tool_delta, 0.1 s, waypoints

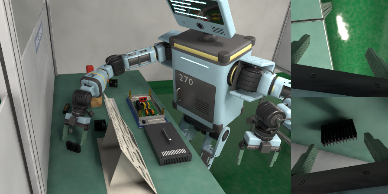R -302 747 947, -16 89 -43, 93 -2 -38, 92. L 446 622 707, 0 100 -1, 100 0 -3, 110. Base. Camera 806, 3 46 89, 100 -6 0

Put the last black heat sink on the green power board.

R508500515500500500500 L499500500 B500501500
